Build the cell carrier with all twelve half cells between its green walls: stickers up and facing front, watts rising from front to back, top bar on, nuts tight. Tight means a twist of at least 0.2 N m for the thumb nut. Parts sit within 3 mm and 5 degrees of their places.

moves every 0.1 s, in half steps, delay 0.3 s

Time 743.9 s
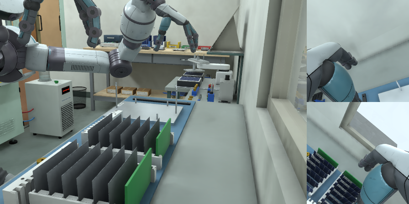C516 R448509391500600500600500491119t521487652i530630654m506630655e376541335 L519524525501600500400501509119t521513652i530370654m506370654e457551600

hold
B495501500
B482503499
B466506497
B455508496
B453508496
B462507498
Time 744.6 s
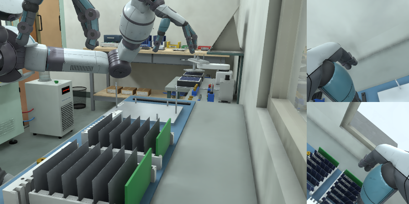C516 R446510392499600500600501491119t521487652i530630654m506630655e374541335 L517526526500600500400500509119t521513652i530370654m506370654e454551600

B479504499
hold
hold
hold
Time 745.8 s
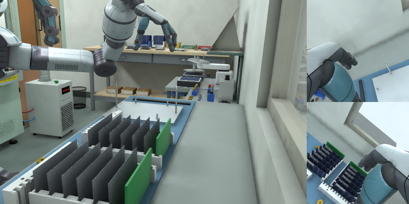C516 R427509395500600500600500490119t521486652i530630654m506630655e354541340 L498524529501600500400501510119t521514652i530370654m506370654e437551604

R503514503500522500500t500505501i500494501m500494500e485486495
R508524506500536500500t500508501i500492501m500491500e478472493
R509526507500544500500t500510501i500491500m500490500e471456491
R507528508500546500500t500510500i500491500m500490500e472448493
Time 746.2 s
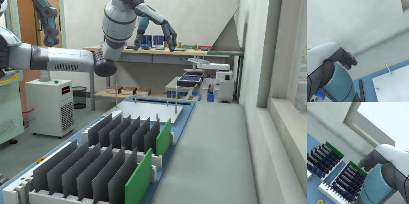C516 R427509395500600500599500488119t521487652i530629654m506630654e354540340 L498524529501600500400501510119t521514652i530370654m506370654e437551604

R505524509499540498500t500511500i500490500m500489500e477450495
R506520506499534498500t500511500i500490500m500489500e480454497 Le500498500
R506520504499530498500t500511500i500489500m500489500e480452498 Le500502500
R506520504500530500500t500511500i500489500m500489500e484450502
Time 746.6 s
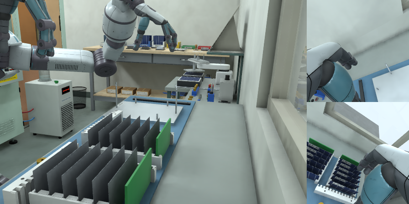C516 R428515397499600500591501458095t522500653i530615655m506616654e349533338 L498524529501600500400501510119t521514652i530370654m506370654e437551604

R506518504500530500500t500510500i500489500m500489500e485452501
R506518506500530500500t500509500i500490500m500489500e491448505
R504518505499530498500t500509500i500490500m500490500e490446508
R504518505499530498500t500509500i500494500m500495500e493446509
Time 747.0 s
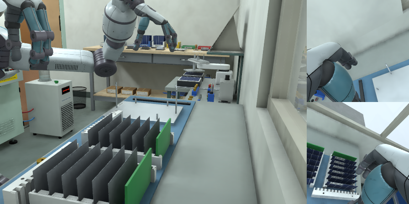C516 R429519398500600500581500441070t522513653i530603655m506603654e345523338 L498524529501600500401501510119t521514652i530370654m506370654e437552604

R504518505500530500500t500508500i500494500m500495500e493442511
R508522506500534500500t500503500m500496500e499436515
R508520504500530500500m500499500e503450514
Rt500506499i500495499m500498499e505478507
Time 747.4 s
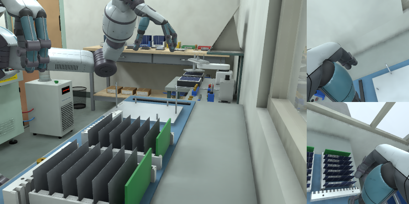C516 R431523399500600500564500423045t522525653i530590655m506591654e343513339 L498524529500600500400501510119t521514652i530370654m506370654e437552604

R502504499500504500500t500501500i500499500m500499500
Ri500501500
hold
hold
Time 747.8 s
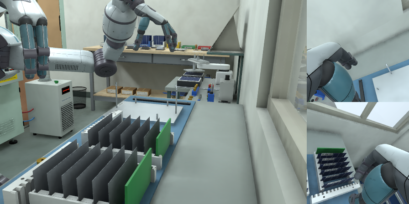C516 R432526400500600501551500414036t522530653i530585654m506588654e344504341 L498524529500600500400501510119t521514652i530370654m506370654e437552604

hold
hold
R506514504509506497500
R514530510520512491500e502530493
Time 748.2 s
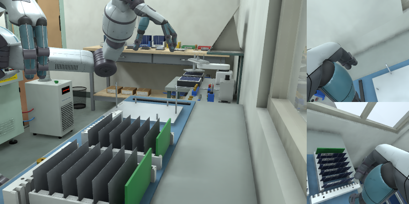C516 R432526399500600501551500414038t521529653i530587655m506587654e344504341 L498524529501600500401501510119t521514652i530370654m506370654e437552604

R524554515535522485500
R535572520546530481500
R536576523548542481500
R535568526544552487500e501520496
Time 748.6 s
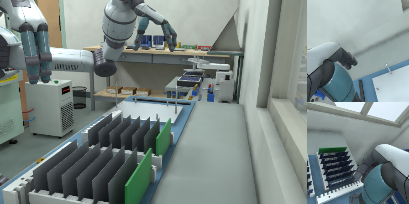C516 R434529401505599509547506412038t521529653i530587655m506587654e344506341 L498524529501600500400501510119t521514652i530370654m506370654e437552604

R528552526531562498500e528492507
R524538521520570510500e556472520
R523530522514572516500e571466528
R522530520515574518500e569472528
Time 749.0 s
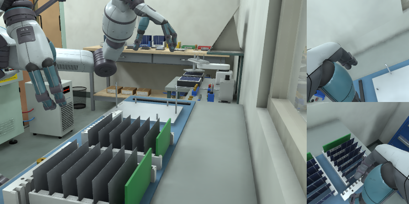C516 R442543407522591535520531407038t522529653i530587655m506587654e343514339 L498524528501600500401501510119t521514652i530370654m506370654e437552604

R519528517515574518500e562478527
R515528512513574519500e558486526
R510526509511572519500e551488524
R505528507508572523500e546492522
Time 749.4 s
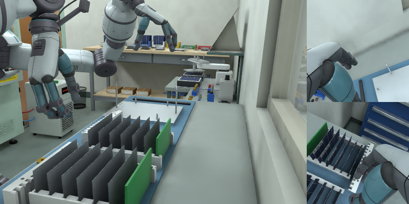C516 R446550411530590532470541414038t522529653i530587655m506587654e354509343 L498524529501600500400501510119t521514652i530370654m506370654e437551604

R501526504504572524500e542492521
R499526503503572527500e539496520
R495526498501572527500e531498516
R494524494501572527500
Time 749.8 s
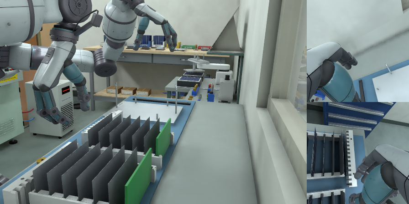C516 R448555412532592523427539444038t522529653i530587655m506587654e365506348 L498524529501600500400501510119t521514652i530370654m506370654e437551604

R491524493501572527500
R493524492501570527500
R493528492499560526500
R495532493498546524500e510508503
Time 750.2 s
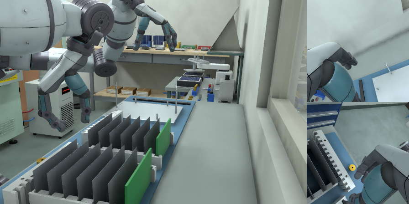C516 R447560411522597510404523488038t522529653i530587655m506587654e371506351 L498524529501600500400501510119t521514652i530370654m506370654e437551604

R497538497495526521500
R499540498494510519500
R500528500496500512500
R500512500498500505500
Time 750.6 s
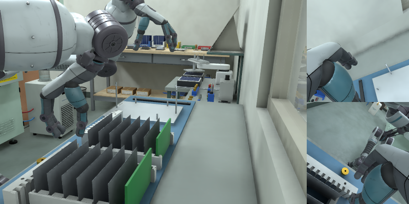C516 R445565410509600503403508523038t522529653i530587655m506587654e374508352 L498524529501600500400501510119t521514652i530370654m506370654e437552604

hold
hold
R500498500
hold
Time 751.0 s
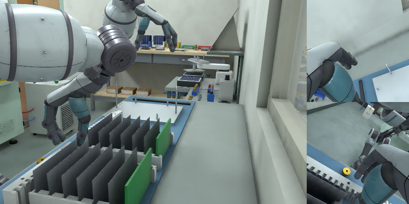C516 R445571410500600500404500528038t522529653i530587655m506587654e377510354 L499524529500600500400501510119t521514652i530370654m506370654e437552604

hold
R503500501
hold
hold
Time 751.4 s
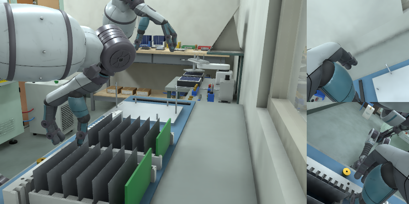C516 R444571410500600500404500528038t522529653i530587655m506587654e377510354 L498524529501600500400501510119t521514652i530370654m506370654e437552604

hold
R501512504501500497500
R503526508
R501534508
R501532504
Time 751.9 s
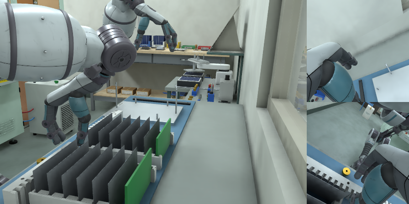C516 R445571410500600500404500527038t522529653i530587655m506587654e378510354 L498524529501600500400501510119t521514652i530370654m506370654e437552604

R500520500
hold
R500500500
hold
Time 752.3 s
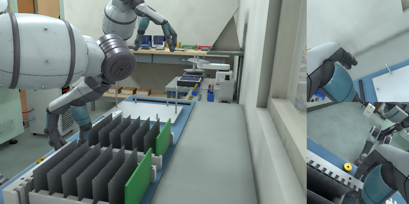C516 R445577411501600500404501527038t522529653i530587655m506587654e378512354 L498524529501600500400501510119t521514652i530370654m506370654e437552604

hold
R499500498t500504500i500496500m500497500
Rt500507500i500493500m500493500
Rt500510500i500490500m500490500
Rt500511500i500489500m500489500
Rt500504499i500498499m500500499
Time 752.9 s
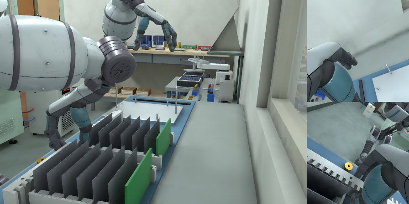C516 R445577411501600500404501527038t522529653i530587655m506587654e378512354 L498524529501600500400501510119t521514652i530370654m506370654e437552604

R498502501t501514495i500493496m500498497
R488500502t502524491i500487494m500495496
R477496506t502525491i500484495m500493497
R467496509t503525492i499483495m500491497e479496488
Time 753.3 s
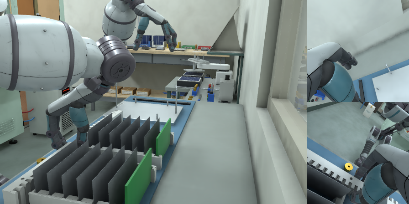C516 R445577411501600500404501527024t521534654i530579656m506579655e378512354 L498524529501600500401501510119t521514652i530370654m506370654e437552604

R469500509e481498490
R479502505e487496494
Re495498498
hold
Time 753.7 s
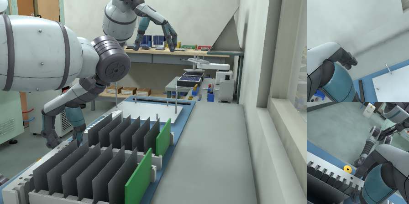C516 R442577411501600500404501527022t520537652i530579654m506581654e376512352 L498524529500600500400500510119t521514652i530370654m506370654e437552604

hold
hold
hold
hold
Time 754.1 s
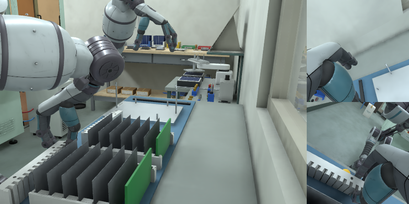C516 R439578412501600500404501527022t520537653i529579654m505581654e374512351 L498524529501600500400501510119t521514652i530370654m506370654e437552604

hold
R498500501
hold
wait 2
Rt503513497i500492498m500495499
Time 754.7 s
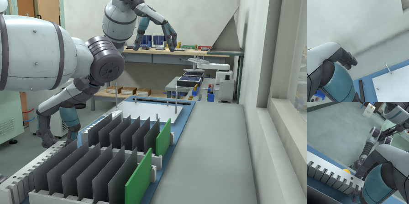C516 R438578412501600500404501527022t520537653i529579654m505581654e374512351 L498524529501600500400501510119t521514652i530370654m506370654e437552604

Rt499500500i500499500m500499500
Rt500499500i500501500m500501500
hold
R500500500i500501500m500501500
Rt500500499i500501500m500502500
Rt500496500i500505500m500505500
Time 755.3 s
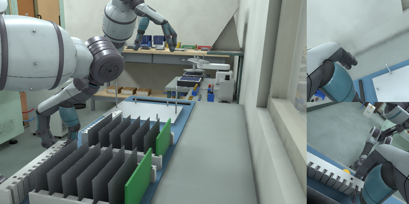C516 R438578412501600500404501527026t520534653i529580654m505582654e374512351 L498524529501600500400501510119t521514652i530370654m506370654e437552604

Rt501492500i500508500m500507500
Rt502492500
Rt501496500
hold
Rm501500500
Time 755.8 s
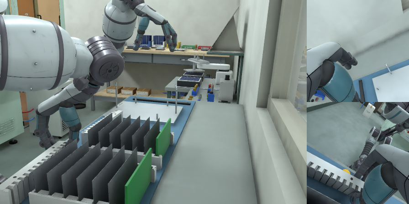C516 R438577412501600500404501527038t520529653i529587654m505588654e374512351 L498524529501600500400501510119t521514652i530370654m506370654e437552604

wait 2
R496500489500500494500 L501502515500502500500e490488527
R491500475498498488500 L505506532500504500500e479480554
R486498454497498486500 L507508561500508500500e464470583
R482498438496496489500 L507510580500510500500e448470603
R482500426498496494500 L509514599498512501500e440476606
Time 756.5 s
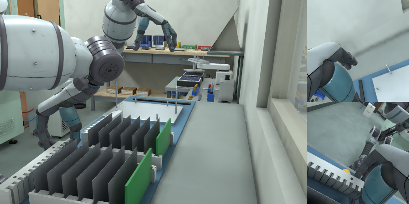C516 R438578412502600500404502527042t521526653i529589654m506589654e373512351 L499525529500600500401501511119t521514652i530370654m506370654e437551605

R481500424499494498500 L511518604498512501500e440498593
R485500433 L515520607498514501500e445514577
R488500449498496501500 L514518605498514501500e449518565
R494500470 L512518606498514501500e447518561
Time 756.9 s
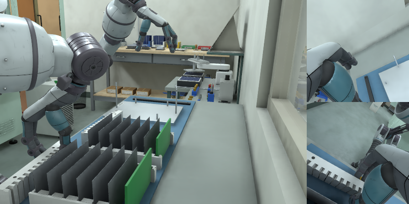C516 R436577402510599498404510525042t521526653i529589654m506589654e363514345 L500526541501600501401500516119t521514652i530370654m506370654e428545623

L512518606500514500500e450512556
R500500500 L513518602500512500500
L513516591500510500500
L510510569500508500500
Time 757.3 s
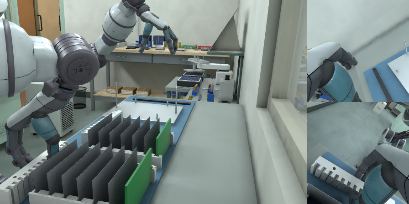C516 R433578390510599499403510522042t521526653i529589654m506589654e356516342 L503530565500600500404500526119t521514652i530370654m506370654e417548637

L506508547500506500500
L502502523
hold
hold
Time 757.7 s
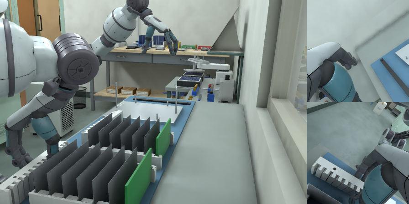C516 R433578390510599499403510522042t521526653i529589654m506589654e357516342 L505533583500600500406500534119t521514652i530370654m506370654e409550645

hold
R502498499503500509500t500503500i500497500m500497500
R504498499504500518500t500506500i500493500m500493500
R504500499503500516500t500509500i500491500m500490500
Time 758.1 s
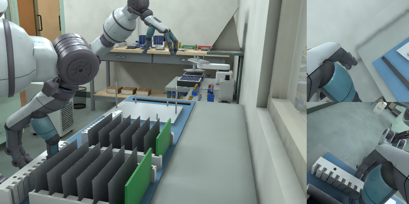C516 R433578390510599498403510522042t521526653i529589654m506589654e357516342 L505534586500600500406501535119t521514652i530370654m506370654e408550646

Rt500510500i500490500m500489500
Rt500510500i500490500m500490500
R498496501t501502499i500498499m500499499
R502484506t502512496i500493497m500497497 L500500500
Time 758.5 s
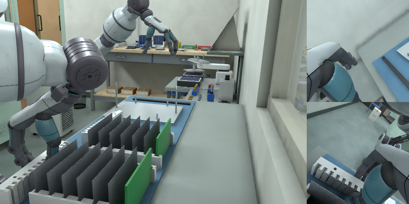C516 R433578389501600501403501522027t521533653i529581655m506581655e360516344 L505534586500600500406500535119t521514652i530370654m506370654e408550646

R505468515t503523492i500487495m500494496
R511448543500502500500t502525492i500484495m500492497
R514434569500504500500t502525492i500483494m500491497e533464522
R519430591500506500500e545454531
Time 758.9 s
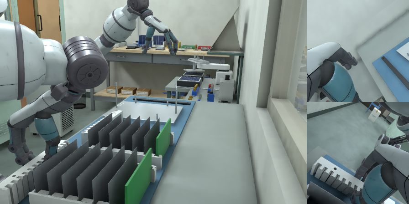C516 R433576390501600501403501522023t522535653i529579654m506579654e360516344 L505534586500600500406500535119t521514652i530370654m506370654e408550646

R522436598e551452537
R525454606500496500500
R529470611502488499500
R533482616502484499500e582468562
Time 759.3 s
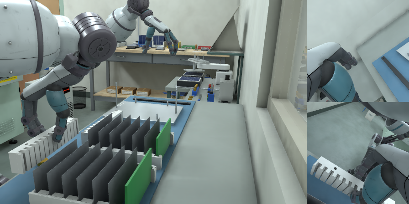C516 R436563404502600500403502525022t522536653i530578654m506579654e367510348 L505534586500600500406500535119t521514652i530370654m506370654e408550646

R535488617502484499500e581470567
R533490618500484500500e583476572
R533488616502484499500e580480576
R533488616502484499500e577480581
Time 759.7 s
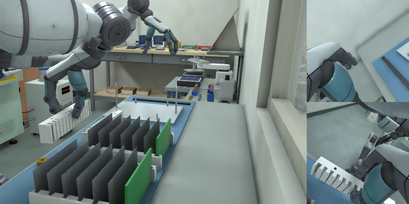C516 R441558423502600500402502519022t522536653i530578654m506579654e381503358 L505534586500600500406500535119t521514652i530370654m506370654e408550646

R533488616502484499500e573476587
R533490616502484499500e570480590
R534490615502482499500e568484595
R542492606502476499500
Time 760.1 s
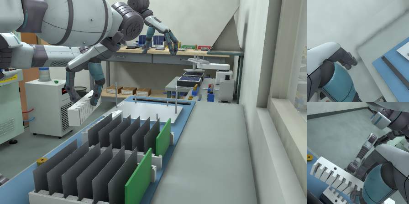C516 R449556449501600500400501507022t522536653i530578654m506579654e397498373 L505534586500600500406500535119t521514652i530370654m506370654e408550646

R550492593499468498500
R554496570499450498500e554498600
R554500551499434498500e538474601
R556502538499426498500e523452600
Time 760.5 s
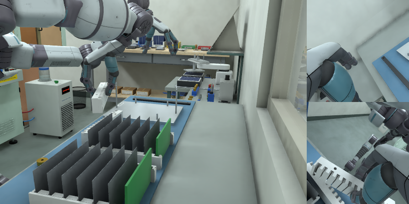C516 R457554472501600501400501492022t522536653i530578654m506579654e411495393 L505534586500600500406500535119t521514652i530370654m506370654e408550646

R558502532499424496500e509438599
R562502531499422496500e507448591
R564504530499422496500e507470574
R563502529499424496500e507484557
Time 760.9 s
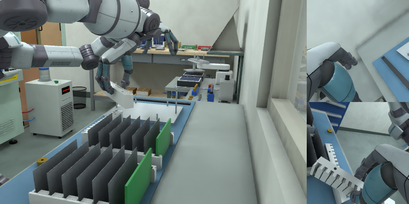C516 R468555482500600501413501450022t521536653i530578654m506578654e420491413 L505534586500600500406500535119t521514652i530370654m506370654e408550646

R557502524499430496500e507496538
R545500518499444496500e504496524
R532500512499462496500e500496513
R517498505499480496500
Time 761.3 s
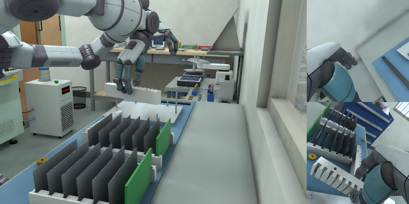C516 R480556488500600501450501413022t521536653i530578654m506579654e422485429 L505534586500600500406500535119t521514652i530370654m506370654e408550646

hold
hold
hold
hold
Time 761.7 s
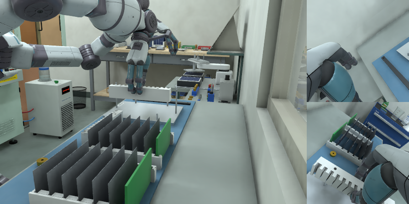C516 R486556491501600500472501404022t521536653i530578654m506579654e423485433 L505534586500600500406500535119t521514652i530370654m506370654e408550646

R500510500500500500500
R500526500499500503500
R499544498495500504500
R499548498495498504500
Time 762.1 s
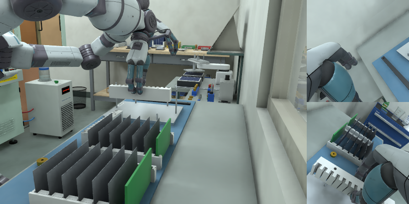C516 R486556491502600500472501404022t521536653i530578654m506579654e422485433 L505534586500600500406500535119t521514652i530370654m506370654e408550646

R498540501
R498528501
R497518499
R499514498
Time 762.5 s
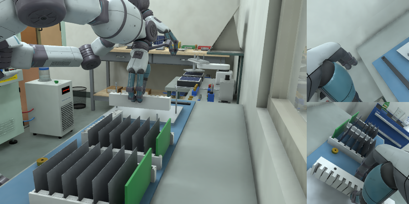C516 R486565490499600498473498404022t521536653i530578654m506579654e425489434 L505534586500600500406500535119t521514652i530370654m506370654e408550646

R500518500
R501522502
R500522500t501525492m501491497
R500514500
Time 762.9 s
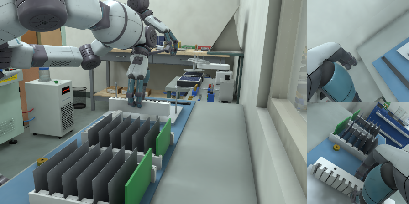C516 R486569490499600498473498404022t521536653i530578654m506578654e426491434 L505534586500600500406500535119t521514652i530370654m506370654e408550646

R500506500
R500500500
hold
hold
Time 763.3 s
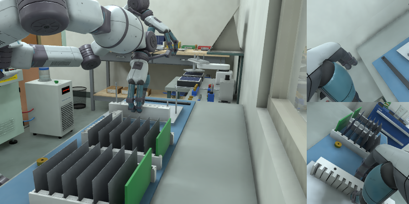C516 R486574490499600498473498404022t521536653i530578654m506578654e427494434 L505534586500600500406500535119t521514652i530370654m506370654e408550646

R500500500t500513497i499492498m500495498
Rt501500500i500499500m500499500
Rt500499500i500501500m500501500
hold
Rt500500499i500501500m500501500
Ri500501500m500501500
Rt500496500i500505500m500506500
Rt500491501i500510500m500510500
Rt500493501i500508500m500508500
Rt500497500i500504500
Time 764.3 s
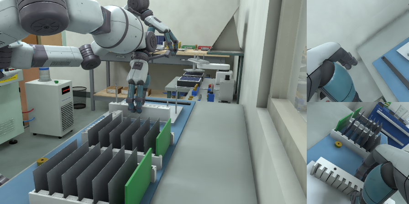C516 R486574490499600498473498404027t521533652i530580655m506580655e427494434 L505534586500600500406500535119t521514652i530370654m506370654e408550646

hold
hold
hold
hold
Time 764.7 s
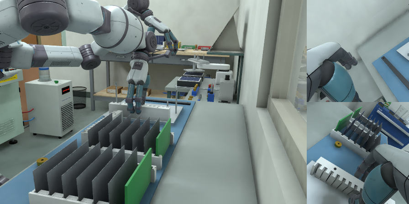C516 R486574490499600498473498404043t521526653i530589655m506590655e427494434 L505534586500600500406500535119t521514652i530370654m506370654e408550646

R500482500 L495504485500512500500t500497501i500503501m500503500
R499464496e489474500 L488510466500524500500t500494501i500507501m500507500
R497444484500498500500 L479518440501542502500t500491501i500510501m500510500
R490440465500494500500 L470520421501556502500t500490500i500510500m500511500
R482444436500476500500 L466524404500568500500t500490500i500509500m500511500
R473454412501458502500 L463528396498574501500t500489500i500509500m500510500
R469462394501450502500e438460380 L462528393499576503500t500489500i500510500m500510500e538522452
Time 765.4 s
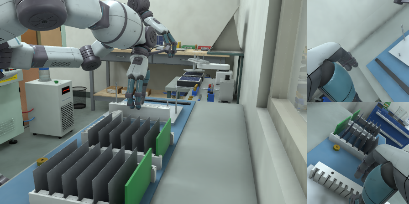C516 R485568489499600498473498404043t521526653i530589655m506590655e425490433 L503536580500600500413500549109t522507653i530378655m506377654e409552645

R467466389500452500500e430466374 L462528393499574503500t500489500i500510500m500510500
R465470389500454500500e422476371 L463528394499574503500t500489500i500510500m500511500
R465470389502454499500e415488369 L463530394499574503500t500489500i500510500m500511500
R467470389503454501500e407496370 L463530394499576503500t500490500i500511500m500511500
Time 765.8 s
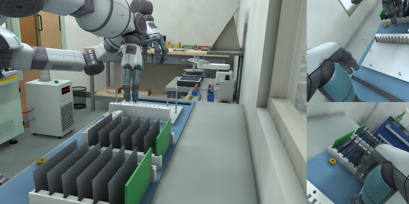C516 R481558474499600498497498400043t521526653i530589655m506590655e416482415 L496541560500600500446500584082t522494653i530391655m506390654e415556637

R466470387501452502500e399506370 L462528393501576502500t500491500i500511500m500511500e551504423
R464470387500452500500e392516375 L463528394501574502500t500491500i500506500m500505500e547486428
R464470387500454500500e384528378 L463528394501574502500t500498500i500505500m500505500e544468433
R466470391502454499500e388552381 L463528396499574503500t500498500e542462432
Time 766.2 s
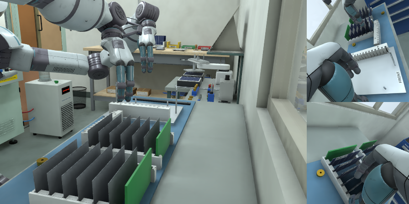C516 R474552452500600499529499404043t521526653i530589655m506590655e399479389 L488547540500600500494500600055t522480653i530404655m506405654e425560624

R466472393502456499500e394590381 L464526398499572503500i500503500m500501500e541452430
R468472391502454499500e397618388 L464526398501572502500t499500500i500501500m500501500e540440427
R468472386502454499500e397626401 L463528396501572502500e538434423
R466472387503454501500e395620418 L463528396500574500500t500498500e535428413
